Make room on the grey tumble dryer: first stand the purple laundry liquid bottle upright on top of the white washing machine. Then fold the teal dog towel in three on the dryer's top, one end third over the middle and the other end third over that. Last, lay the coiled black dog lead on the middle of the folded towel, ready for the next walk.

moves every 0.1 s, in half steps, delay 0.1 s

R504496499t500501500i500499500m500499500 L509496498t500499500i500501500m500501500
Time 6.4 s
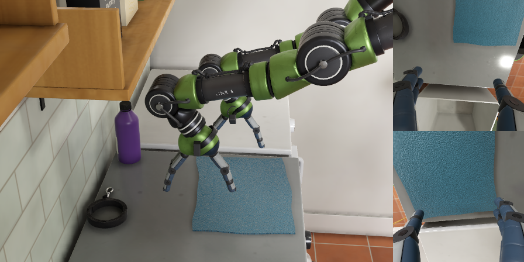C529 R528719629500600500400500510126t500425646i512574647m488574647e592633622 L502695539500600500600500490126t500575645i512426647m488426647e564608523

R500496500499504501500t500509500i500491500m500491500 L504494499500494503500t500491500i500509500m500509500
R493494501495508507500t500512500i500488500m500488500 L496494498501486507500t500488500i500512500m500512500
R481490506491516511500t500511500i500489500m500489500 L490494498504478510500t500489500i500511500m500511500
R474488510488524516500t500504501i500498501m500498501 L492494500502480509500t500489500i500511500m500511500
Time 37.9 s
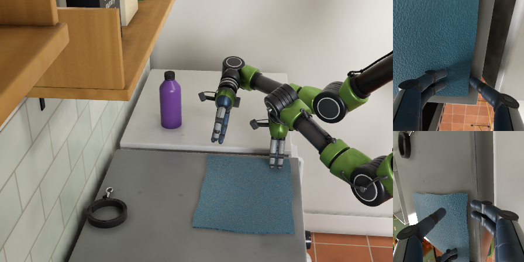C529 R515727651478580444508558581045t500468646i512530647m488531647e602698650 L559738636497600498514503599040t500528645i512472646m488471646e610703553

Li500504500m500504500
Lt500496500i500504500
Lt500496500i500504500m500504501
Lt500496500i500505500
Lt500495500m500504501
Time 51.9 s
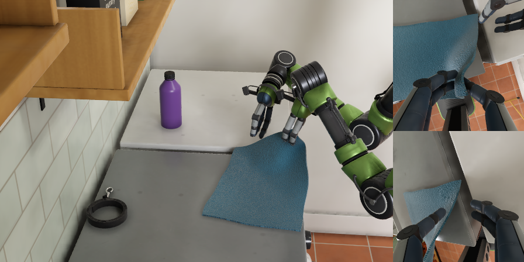C529 R546727658470586459533550580045t500468646i512530647m488531647e629716641 L567713624475597509549505587000t500506643i512491645m488490645e615708548

hold
hold
hold
R491510481499500496500
R482522465496500490500 L501498499
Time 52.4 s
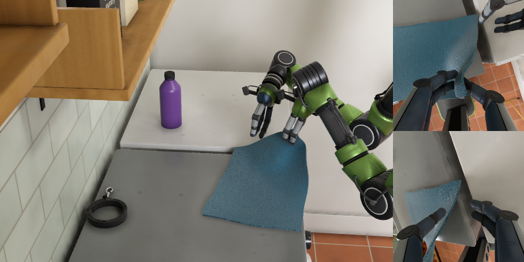C529 R545727657470586459533550580045t500468646i512530647m488531647e629716640 L568713624475596509549505587000t500506643i512491645m488490645e615708547

R479534457
R483538461497500494500
R487530465
R487518465
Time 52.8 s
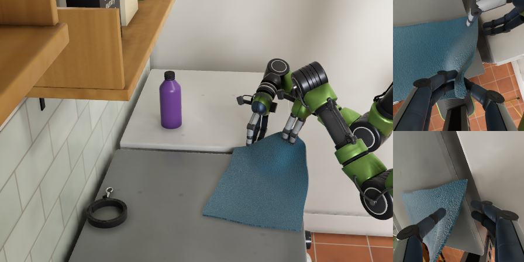C529 R542734651474587457535550579045t500468646i512530647m488531647e628717638 L567713624475596509549505587000t500506643i512491645m488490645e615708547

R486506464
R485500463
R485498463
R486498464
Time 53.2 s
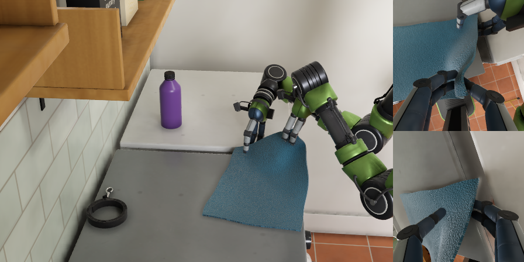C529 R539735645474587457535550579045t500468646i512530647m488531647e628717635 L568713624475596509549505587000t500506643i512491645m488490645e615708547

R491498476
R496498487
hold
hold
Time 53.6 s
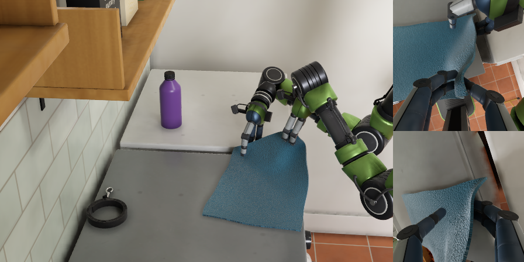C529 R538735642474587457535550579045t500468646i512530647m488531647e628717634 L568713624475596509549505587000t500506643i512491645m488490645e615708547

Rt500504500i500496500m500496500
R503500500t500503499i500497499m500497499
R504502502t500503500i500497500m500496500
R506502503
R504502502t500505499i500496499m500496499
R503502503t500505500i500495500m500495500
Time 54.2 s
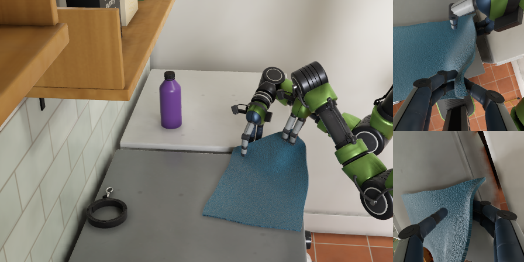C529 R538735642474587457535550579038t500472645i512527647m488527647e628718634 L568713624475596509549505587000t500506643i512491645m488490645e615708547

R503502503m500495500
R503502503t500503501i500496501
R504500502t500504500i500496500m500495500
R504502502t500504500i500495500m500495500
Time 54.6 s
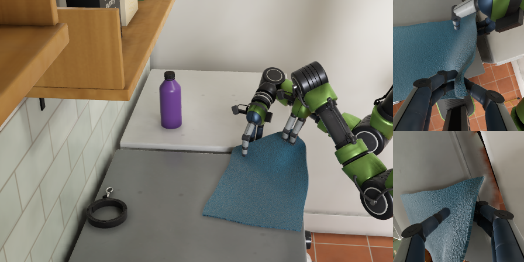C529 R538736643474586457535550579028t500477645i512522647m488522647e629717635 L568713624475596509549505587000t500506643i512491645m488490645e615708547

R504502502t500505500i500495500m500495500
R503502503t500505500i500495500m500495500
R503502503t500504500i500495500m500495500
R503500503t500505500i500495500m500495500
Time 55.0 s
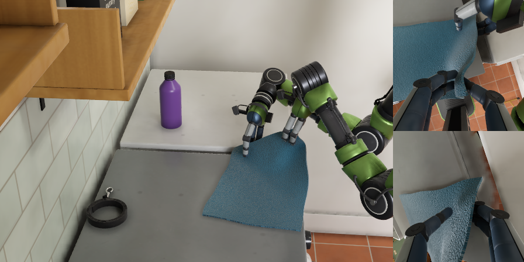C529 R538737644474586457535550579017t500482645i512517647m488516647e629717635 L568713624475596509549505587000t500506643i512491645m488490645e615708547

R504502502t500505500i500495500m500495500
R504502502i500495500m500495500
R504502502t500505500i500495500m500495500
R504500502t500505500i500495500m500495500
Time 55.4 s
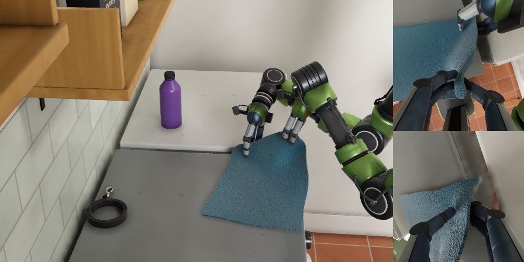C529 R539737645474586457535550579007t500487645i512512647m488511647e629718635 L568713624475596509549505587000t500506643i512491645m488490645e615708547

R504500502t500505500i500495500m500495500
Rt500505500i500494500m500495500
Rt500507499i500493499m500494499
Rt500502499i500492499m500493499
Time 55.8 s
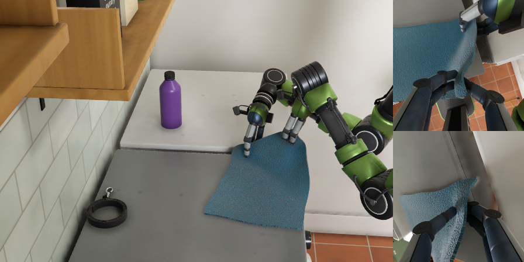C529 R539738645474586457535550579002t500489647i512508648m488508648e629718635 L568713624475596509549505587000t500506643i512491645m488490645e615708547

Rt500504498i500494498m500494498
Rt500510496i500492497m500492497
Rt500516493i500489495m500490495
Rt500519492i500487494m500487494
hold
Rt500518492
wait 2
R489480491504500504500 L497496500503496503500
R475464485511498509500 L491492502506492503500
R464448479515496513500 L487488507508488506500
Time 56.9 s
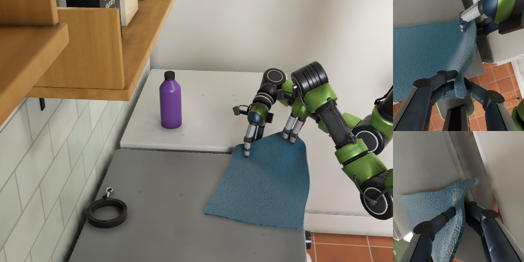C529 R538736645473587458534549580000t500489647i512507648m488506648e628717635 L567713625474596509548505587000t500506643i512491645m488490645e615708547

R460444477516494515500 L483484508511484509500
R459440476516494515500 L478482509514482512500
R458438478516494515500 L477480510516480512500
R460440477516494515500 L477478510516478512500
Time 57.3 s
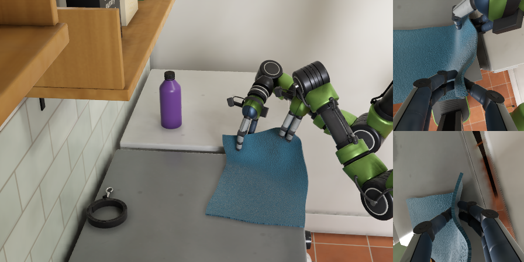C529 R531727641467588466528544585000t500489647i512506648m488506648e623716635 L563711626468594513540501592000t500506643i512491645m488490645e616709547

R460440477518494516500 L475478512516476512500
R459440476518494516500 L475480512515478513500
R459440476518494516500 L475480512515478513500
R458440478516494515500 L480482510514480512500
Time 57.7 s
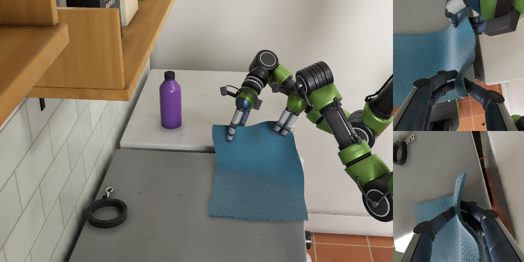C529 R523717638460588473521537591000t500489647i512507648m488507648e617713635 L559707629460590516527495596000t500506643i512491645m488490645e617709547

R460442477516494515500 L483482508514482509500
R464446479514494515500 L486486505511488509500
R470454482512494513500 L490490504508490506500
R481470488508496509500 L496494501
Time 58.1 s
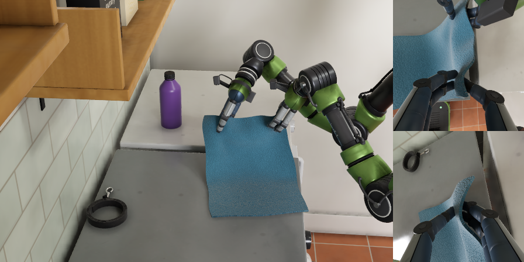C529 R516707634454586480515530594000t500490647i512507648m488507648e612710634 L555705631453587519518489598000t500506643i512491645m488490645e618710546

hold
R499494496
hold
hold
R503506492504496499500 L501506499501494501500
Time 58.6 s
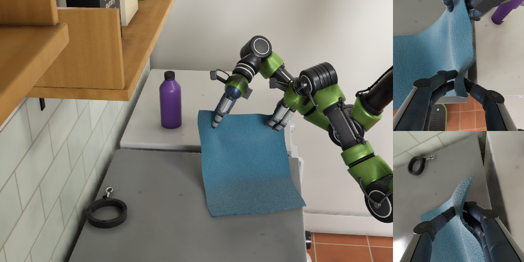C529 R514705634452586481513528595000t500490647i512507648m488507648e610709634 L555704631452586519517488598000t500506643i512491645m488490645e618710546

R503510489506494497500 L503514500503490503500
R503510489 L503514500503490503500
hold
hold
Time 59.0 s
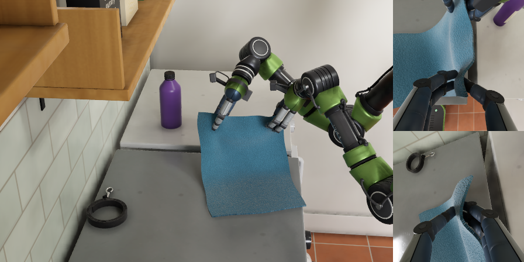C529 R514706632453587482511525596000t500490647i512507648m488507648e610709633 L555706631451585517512487598000t500506643i512491645m488490645e620711546

hold
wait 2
L502498496510504491500
R502498496500498500500 L500500494521510484500
R502502493499494499500 L500504494523510481500
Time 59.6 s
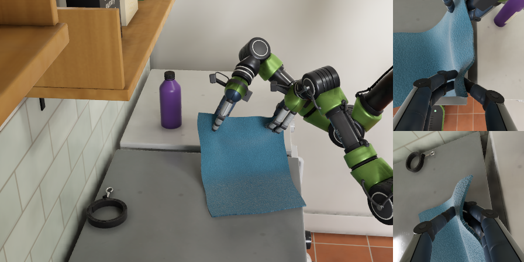C529 R514706632453587482510525596000t500490647i512507648m488507648e610709633 L555706631453586520513484598000t500506643i512491645m488490645e619711544

R500508489497486497500 L500510494519508485500
R502514485494480497500 L502516496516508485500
R504522480493472495500 L500526494518508484500
R504528472493468495500 L500534492519510482500
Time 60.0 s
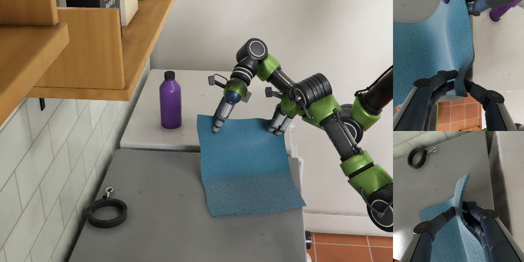C529 R514708630456587477503527596000t500490647i512507648m488507648e609708634 L555709631463587533516471594000t500506643i512491645m488490645e618713540

R503536465495466494500 L502542485521510481500
R505544458500472494500 L504548478519508485500
R506552454509480495500 L506552471516506488500
R508554452517492498500 L507552466
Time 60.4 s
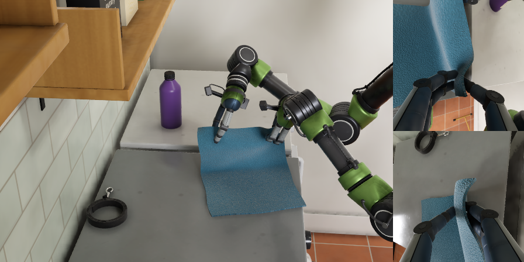C529 R515715625464588467486530595000t500490647i512507648m488507648e607707633 L555716629473586544517459590000t500506643i512491645m488490645e620716532

R509554454524502500500 L510550464
R509550457525508501500 L509544465
R509546462525510501500 L507540469
R507542466524510502500 L506538471
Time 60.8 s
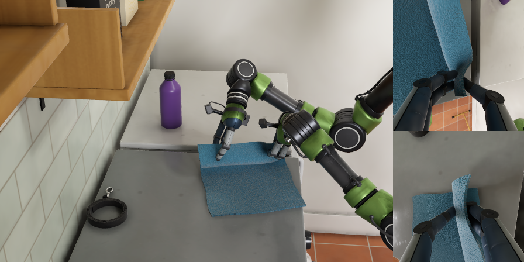C529 R516725617465591479487517598000t500490647i512507648m488507648e611711626 L556725623476585547517456588000t500506643i512491645m488490645e625719526

R507540469524510502500 L505536473
R505534473521510502500 L505534476
R505526479518508502500 L505528479
R503514486 L505520485
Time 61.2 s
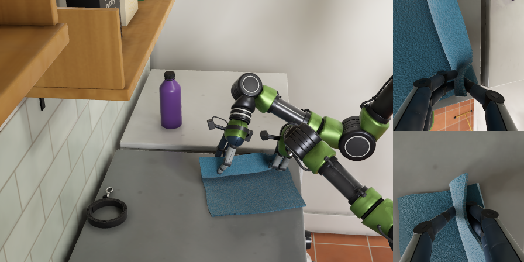C529 R517732613463593494492503600000t500490647i512507648m488507648e615714621 L557731619475585547517456588000t500506643i512491645m488490645e628721522

R503506492
hold
hold
hold
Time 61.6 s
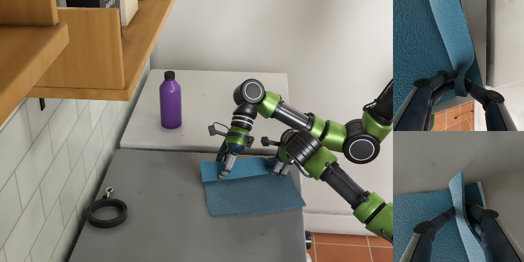C529 R517733611463593498494500600000t500490647i512507648m488507648e616714620 L557733618475585547517456588000t500506643i512491645m488490645e629721522

L501498499
hold
R500492506497498500500 L500492506500500497500
R498484518492496500500 L499484517502500496500
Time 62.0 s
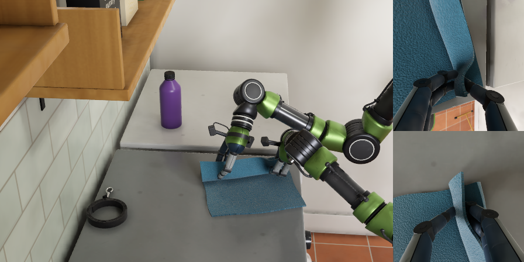C529 R517733612463593497493500600000t500490647i512507648m488507648e616714621 L557733618476585547517456588000t500506643i512491645m488490645e629721522

R496474531485494498500 L496474528502502493500
R494470538480494499500 L494470535502502493500
R494470544480494499500 L494470538502502493500
R494472544483494499500 L497474541
